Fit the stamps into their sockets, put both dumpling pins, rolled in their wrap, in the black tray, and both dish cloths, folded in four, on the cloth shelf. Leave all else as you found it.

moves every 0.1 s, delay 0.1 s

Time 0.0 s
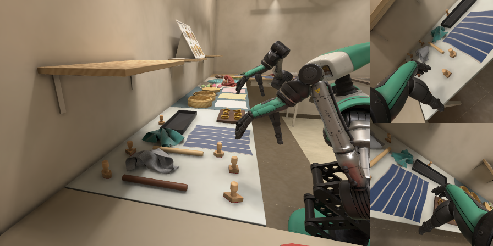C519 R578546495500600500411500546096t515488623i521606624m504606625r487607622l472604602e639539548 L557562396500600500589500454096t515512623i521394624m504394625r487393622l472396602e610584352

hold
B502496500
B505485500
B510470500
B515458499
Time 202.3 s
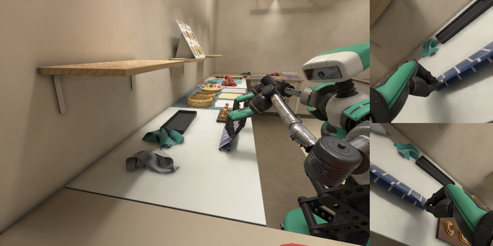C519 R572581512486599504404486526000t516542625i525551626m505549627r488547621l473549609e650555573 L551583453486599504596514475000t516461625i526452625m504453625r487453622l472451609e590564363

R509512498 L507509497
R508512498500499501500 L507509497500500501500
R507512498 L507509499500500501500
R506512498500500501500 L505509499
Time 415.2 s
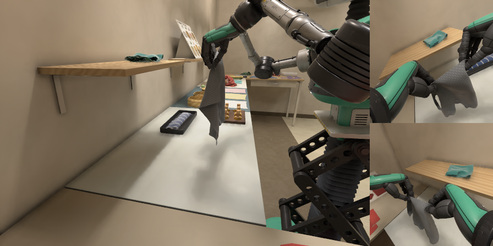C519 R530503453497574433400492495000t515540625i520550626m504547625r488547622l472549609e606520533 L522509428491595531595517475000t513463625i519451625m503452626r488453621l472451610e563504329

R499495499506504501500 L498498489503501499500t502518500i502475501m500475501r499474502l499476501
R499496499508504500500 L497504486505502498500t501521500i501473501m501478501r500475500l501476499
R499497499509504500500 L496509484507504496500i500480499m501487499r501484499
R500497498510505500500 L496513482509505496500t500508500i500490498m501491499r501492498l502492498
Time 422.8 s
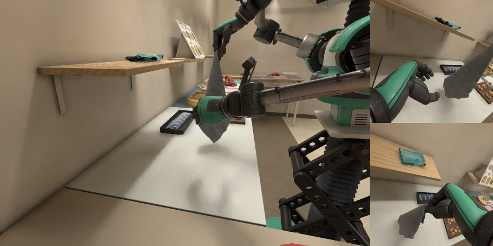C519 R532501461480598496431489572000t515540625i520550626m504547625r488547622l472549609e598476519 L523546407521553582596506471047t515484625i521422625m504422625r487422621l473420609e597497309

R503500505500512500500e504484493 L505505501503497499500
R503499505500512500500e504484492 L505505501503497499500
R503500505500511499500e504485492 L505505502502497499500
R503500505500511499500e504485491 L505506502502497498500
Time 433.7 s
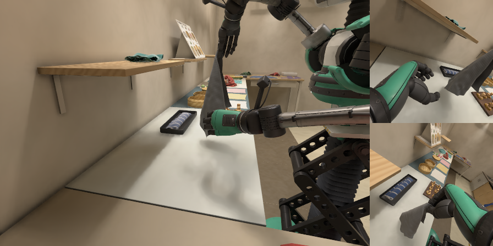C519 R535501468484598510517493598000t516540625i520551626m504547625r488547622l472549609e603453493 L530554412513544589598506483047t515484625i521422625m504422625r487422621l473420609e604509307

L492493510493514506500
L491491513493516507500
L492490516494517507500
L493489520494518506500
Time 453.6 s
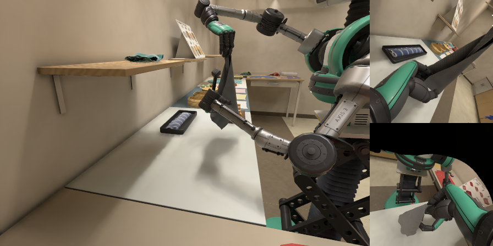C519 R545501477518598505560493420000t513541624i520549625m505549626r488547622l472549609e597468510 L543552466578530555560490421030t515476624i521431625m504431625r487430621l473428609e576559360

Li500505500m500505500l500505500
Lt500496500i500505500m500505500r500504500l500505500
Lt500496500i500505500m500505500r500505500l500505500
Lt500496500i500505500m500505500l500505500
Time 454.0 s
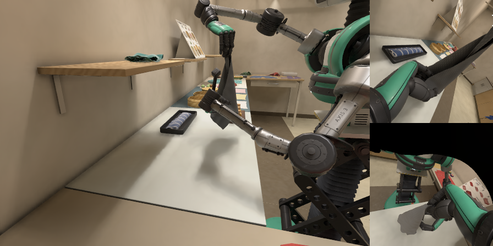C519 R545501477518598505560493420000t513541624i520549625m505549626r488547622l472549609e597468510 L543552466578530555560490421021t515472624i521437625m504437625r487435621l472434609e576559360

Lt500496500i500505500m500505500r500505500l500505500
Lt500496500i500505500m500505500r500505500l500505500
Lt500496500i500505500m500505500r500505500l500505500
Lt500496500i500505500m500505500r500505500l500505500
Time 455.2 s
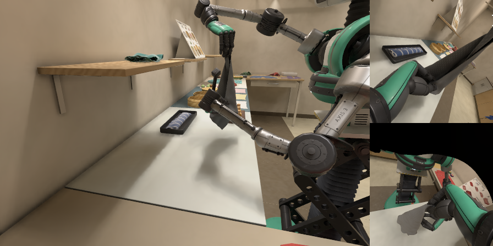C519 R545501477518598505560493420000t513541624i520549625m505549626r488547622l472549609e597468510 L543552466578530555560490421000t514462626i522449626m504450627r487452622l472451609e576559360

Lt503476490i498514494m500508495
hold
hold
Lm502507497
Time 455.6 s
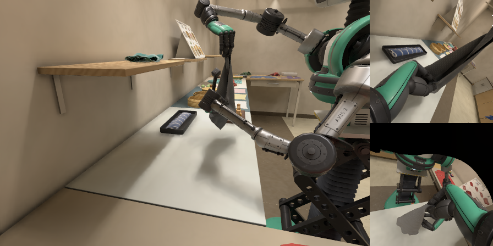C519 R545501477518598505560493420000t513541624i520550625m505549626r488547622l472549609e597468510 L543552466578530555560490421000t515461625i522450626m503452625r487453622l472451609e576559360

hold
hold
hold
hold
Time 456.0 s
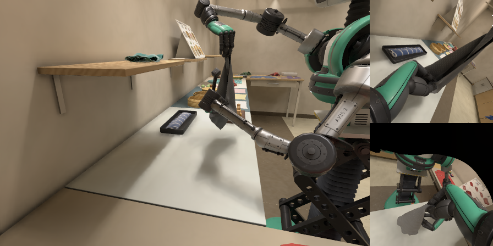C519 R545501477518598505560493420000t513541624i520550625m505549626r488547622l472549609e597468510 L543552466578530555560490421000t515461625i522450626m504452626r487453622l472451609e576559360

hold
hold
hold
hold
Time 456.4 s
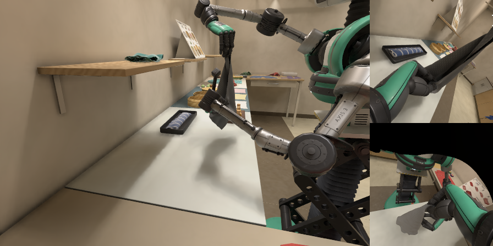C519 R545501477518598505560493420000t513541624i520550625m505549626r488547622l472549609e597468510 L543552466578530555560490421000t515461625i522450626m504452626r487453622l472451609e576559360

hold
hold
hold
hold
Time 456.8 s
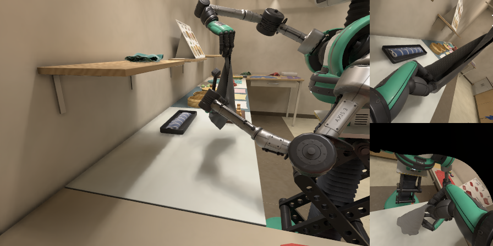C519 R545501477518598505560493420000t513541624i520550625m505549626r488547622l472549609e597468510 L543552466578530555560490421000t515461625i522450626m504452626r487453622l472451609e576559360

hold
hold
hold
hold
hold
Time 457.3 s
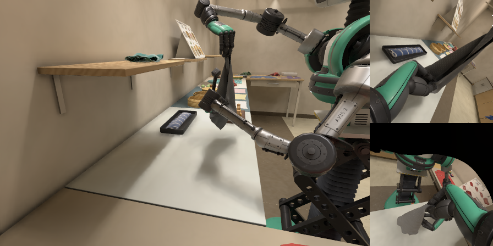C519 R545501477518598505560493420000t513541624i520550625m505549626r488547622l472549609e597468510 L543552466578530555560490421000t515461625i522450626m504452626r487453622l472451609e576559360

hold
hold
hold
hold
hold
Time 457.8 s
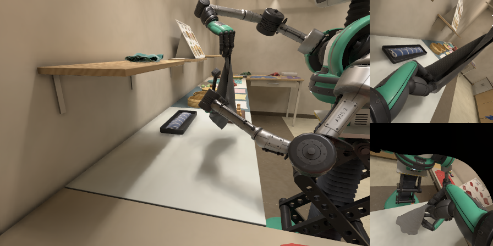C519 R545501477518598505560493420000t513541624i520550625m505549626r488547622l472549609e597468510 L543552466578530555560490421000t515461625i522450626m504452626r487453622l472451609e576559360

hold
hold
hold
hold
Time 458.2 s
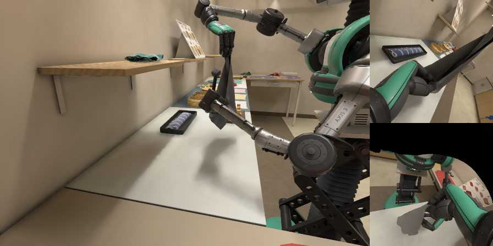C519 R545501477518598505560493420000t513541624i520550625m505549626r488547622l472549609e597468510 L543552466578530555560490421000t515461625i522450626m504452626r487453622l472451609e576559360

hold
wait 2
R501500500 L499499499499500501500
R501500500499500501500 L497498498499500502500
R502499500498500503500 L495496496498500504500
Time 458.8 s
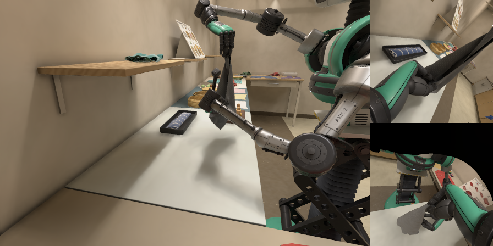C519 R545501477518598505560493420000t513541624i520550625m505549626r488547622l472549609e597468510 L543552466578530555560489421000t515461625i522450626m504452626r487453622l472451609e575559360

R503499500497500505500e507501514 L493494494498500506500
R505499500496501506500 L489492491497500509500
R506499500496502507500e513501522 L486490490496501511500
R507499499496502508500e514503524 L485488489495501511500
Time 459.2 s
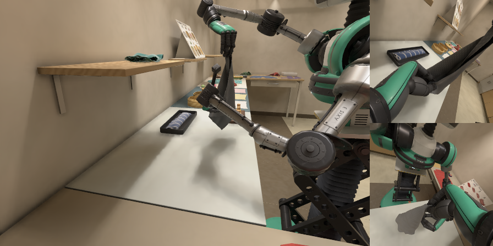C519 R546502476512599501560494420000t513541624i520550625m505549626r488547622l472549609e600468515 L539550463575539554561492421000t515461625i522450626m504452626r487453622l472451609e573557358

R507501499495501508500e513507524 L485489489495500511500
R506502499495501508500e511510522 L485490490495500512500
R505502499495501508500e511512521 L485490490495501512500
R505503499495502508500e511512520 L485490490495501512500
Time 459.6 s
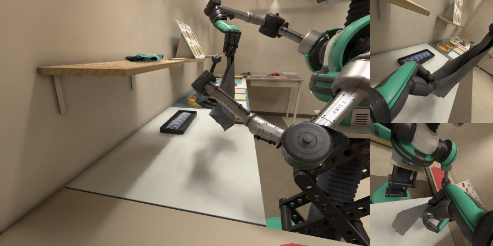C519 R548502476499600494559496419000t513541624i520550625m505549626r488547622l472549609e606470525 L532546458567555550562497421000t515461625i522450626m504452626r487453622l472451609e568551357

R505503498495502509500e513510519 L484488489496500512500
R505505498495501508500e512511517 L486489489496500512500
R504506498495501508500e510514516 L488489490495501512500
R504507498495501508500e511515516 L487488490495501512500
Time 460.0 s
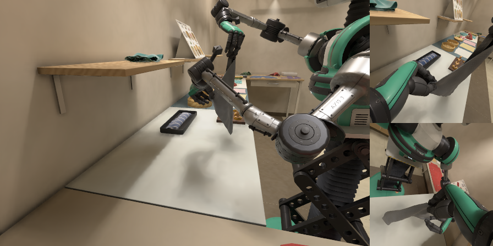C519 R550504475487598488557497418000t513541624i521550625m505549626r488547622l472549609e611475534 L525542453556570545561503421000t515461625i522450626m504452626r487453622l472451609e564546355

R503509497495501508500e512511514 L487489490495500512500
R503510496495502508500 L488490491495500512500
R504510496495502508500 L489490492496500512500
R504511496495501508500 L490491492496501512500
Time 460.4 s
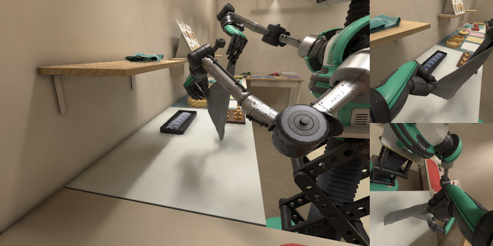C519 R550507473474595481555498417000t513541624i521550625m505549626r488547622l472549609e616480540 L519538449542582539560507420000t515460625i522450626m504452626r487453622l472451609e561541353

R502513496495501509500 L490492492495501512500
R502514496495501509500 L489492493495500512500
R502514495495501508500 L490493494495500512500
R501516495496501508500 L491493493495500512500
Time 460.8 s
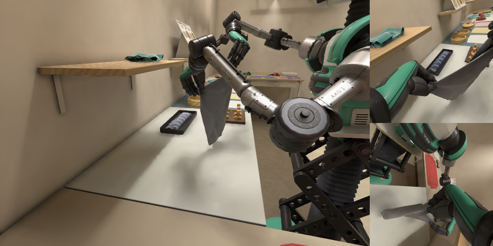C519 R551513471462589475554499416000t514541624i521550625m505549626r488547622l472549609e622485545 L514535445527591533557512419000t515460625i522450626m504452626r487453622l472451609e559537352

R500517495495502508500 L492493492496500512500
R500518494495502508500e511509507 L493494493496501512500
R500519494495501508500 L493495494495501512500
R499519495496501508500 L492495495495500511500
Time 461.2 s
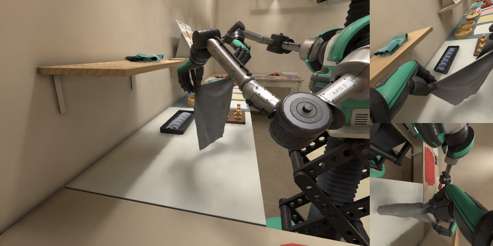C519 R551520468451582470552500414000t514541624i521550625m505549626r488547622l472549609e626490548 L509532442510596526554517418000t515460625i522450626m504452626r487453622l472451609e558534350

R498519496496501508500 L493495495496500511500
R498516496496501507500 L494496496497501509500
R499512496497501505500 L496497496497501507500
R500508497498500503500 L497497497498500505500
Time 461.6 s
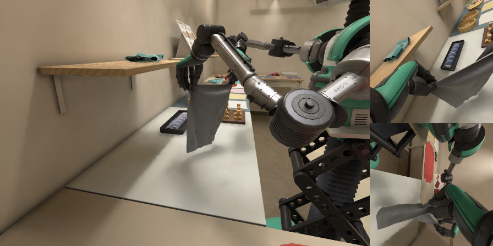C519 R549528466441574466550500414000t514541624i521550625m505549626r488547622l472549609e629495551 L506530440495598520551520416000t515460625i523450626m504452626r487453622l472451609e558532349

R500505499499500502500 L498498499499500504500
hold
R500500500
hold
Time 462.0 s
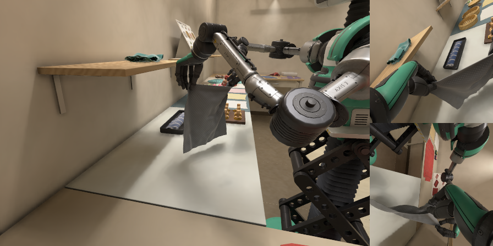C519 R549530465439571465550500413000t514541624i521550625m505549626r488547622l472549609e630497551 L505529439489598518549521415000t515460625i523450626m504452626r487453622l472451609e558532348

hold
hold
hold
hold
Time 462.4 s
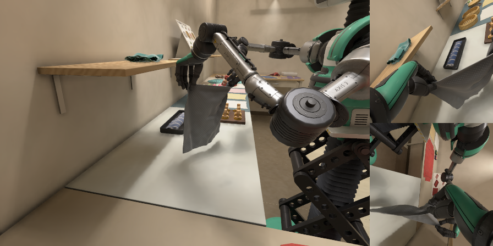C519 R549530465439571465550500413000t514541624i521550625m505549626r488547622l472549609e630497551 L505530439489598518549521415000t515460625i523450626m504452626r487453622l472451609e558532348

hold
hold
hold
hold
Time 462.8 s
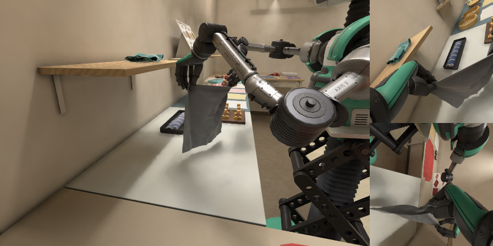C519 R549530465439571465550500413000t514541624i521550625m505549626r488547622l472549609e630497551 L505530439489598518549521415000t515460625i523450626m504452626r487453622l472451609e558532348

R501500500
hold
hold
hold
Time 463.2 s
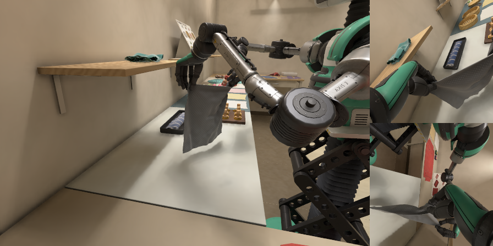C519 R549531465439571465550500413000t514541624i521550625m505549626r488547622l472549609e630497551 L505530439489598518549521415000t515460625i523450626m504452626r487453622l472451609e558532348

hold
hold
hold
hold
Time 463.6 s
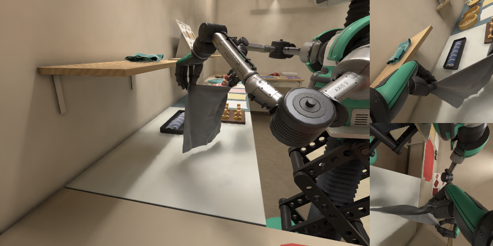C519 R549531465439571465550500413000t514541624i521550625m505549626r488547622l472549609e630497551 L505530439489598518549521415000t515460625i523450626m504452626r487453622l472451609e558532348

hold
hold
hold
hold
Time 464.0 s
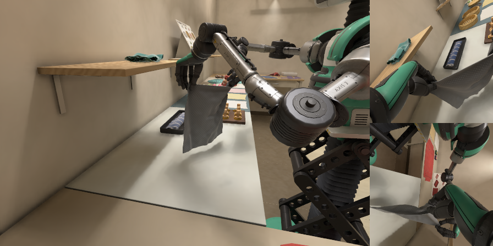C519 R549531465439571465550500413000t514541624i521550625m505549626r488547622l472549609e630497551 L505530439489598518549521415000t515460625i523450626m504452626r487453622l472451609e558532348

hold
hold
R501499499500501500500 L500500499
R502500498500503499500 L500500498
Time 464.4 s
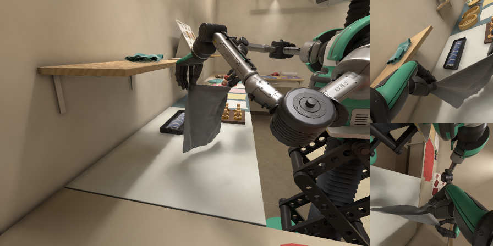C519 R549531465439571465550500413000t514541624i521550625m505549626r488547622l472549609e630497551 L505530439489598518549521415000t515460625i523450626m504452626r487453622l472451609e558532348

R502499497500507498500 L501499497499500499500
R502499496501510496500 L502499496
R503499495501512495500e502485499 L503500495499499499500
R503499493501515494500e501482498 L503501495
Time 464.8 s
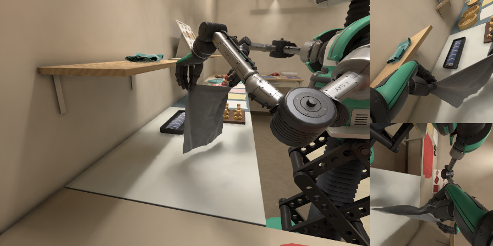C519 R549531464438573471542499409000t514541624i521550625m505549626r488547622l472549609e631496551 L505530438490598517549519415000t515460625i523450626m504452626r487453622l472451609e558531348

R503499493502517493500 L504500494499500498500
R503499493502517493500 L504499494499500498500
R502498493501517494500 L503499495499500498500
R502499493501517494500 L503500496
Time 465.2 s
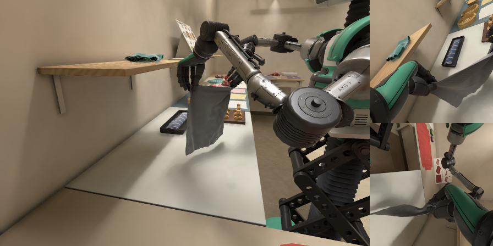C519 R550531462441580487519499402000t514542624i521550626m505549626r488547622l472549609e631488550 L507530435492598515551517416000t515460625i523450626m504452626r487453622l472451609e558531346

R503499493501517493500 L504500495499499499500
R503499493501517493500e495473489 L504500495499499498500
R502499493500517493500 L504501494499500498500
R501499494500517494500 L504501493499500498500
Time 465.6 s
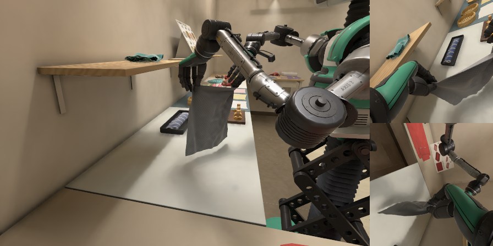C519 R552531459448585503493500400000t514542624i521550626m505549626r488547622l472549609e629478546 L508530433494599514552515416000t515460625i523450626m504452626r487453622l472451609e559530344

R502500494499517494500 L504501494498500498500
R502499494498517493500 L504500495
R501499495498517493500 L504499495499500499500
R501499495497517494500e495484488 L504500494499499498500
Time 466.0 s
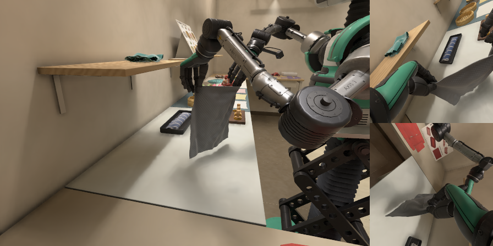C519 R553531457459590514468500405000t514542624i521550626m505549626r488547622l472549609e626470541 L510530431497599512552512415000t515460625i523450626m504452626r487453622l472451609e560530343

R502500495497517494500 L503500493499499498500
R503500494496517493500 L503500493
R503500494496517494500 L503501494499500499500
R502500495496517494500 L502501495499500498500
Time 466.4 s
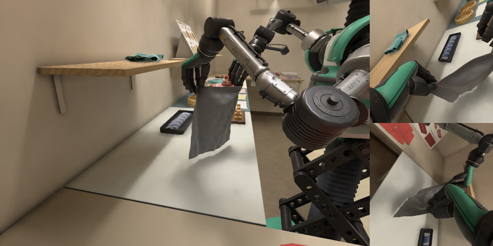C519 R554531455473594518445501416000t515541625i520551626m505549626r488547622l472549609e623464536 L511531428499599511553510416000t515460625i523450626m504452626r487453622l472451609e561529340

R502500495496517494500 L502500495499500498500
R502499495497516495500e496489489 L503499494498499498500
R502499496498509497500
R501499498499503499500 L501499499500500500500
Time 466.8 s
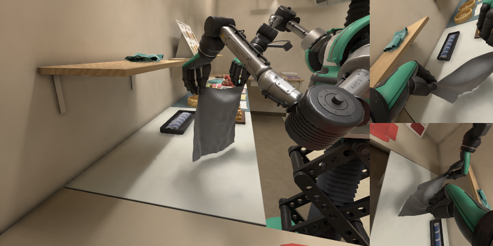C519 R555531453486597518426502433000t515541625i520551626m505549626r488547622l472549609e621460532 L513531425502600509554507416000t515460625i523450626m504452626r487453622l472451609e562528339

R501500500
hold
hold
R501499499499505498500 L501500498
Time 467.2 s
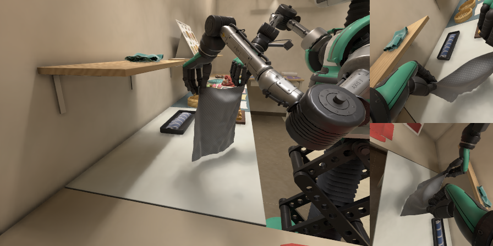C519 R556531453487598518424502435000t515541625i520551626m505549626r488547622l472549609e621460531 L513531425502600509554507416000t515460625i523450626m504452626r487453622l472451609e562528339

R502500497497512497500 L503500495499500499500
R502500495496516496500 L504500494499500498500
R502500495495517496500 L503500494499499498500
R502499496495518497500e498491490 L502501493
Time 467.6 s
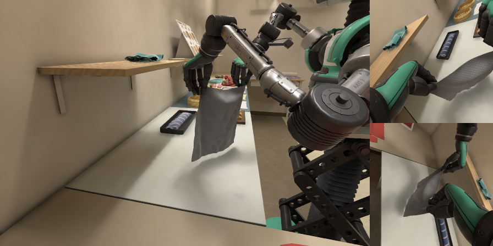C519 R557531451494599516416503447000t515541625i520551626m505549626r488547622l472549609e619458529 L514531423503600508554505416000t515460625i523450626m504452626r487453622l472451609e562528338

R502499496495517498500e499490489 L502501493499500498500
R503500496495517498500 L503500493499500498500
R503500496495517498500 L503500493499499498500
R503500496495518498500 L504500493
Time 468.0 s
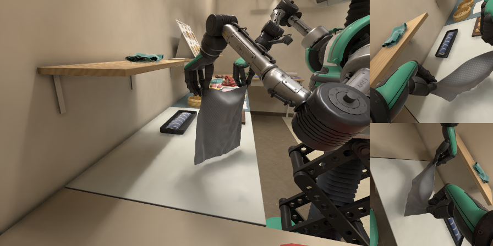C519 R558531449501600508405503470000t515541625i520551626m505549626r488547622l472549609e619455525 L515531420506600507555503416000t515460625i523450626m504452626r487453622l472451609e564527336

R503501496495518499500 L503499494498500499500
R503501496496517499500 L503499494498500498500
R503500496496517499500e498492488 L503499494
R503500496496518499500e498492488 L503500494499499498500
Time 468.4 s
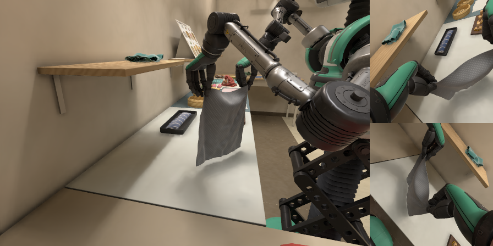C519 R559532447504600500400504496000t515541625i520551626m505549626r488547622l472549609e617453521 L516531418508600505556500417000t515460625i523450626m504452626r487453622l472451609e565526334

R504500496496518499500e498493487 L504499494499499498500
R504500496496518499500 L503499494499500498500e503495494
R504500495497518500500 L503500493499500498500
R504500495498518501500 L502500493499499498500
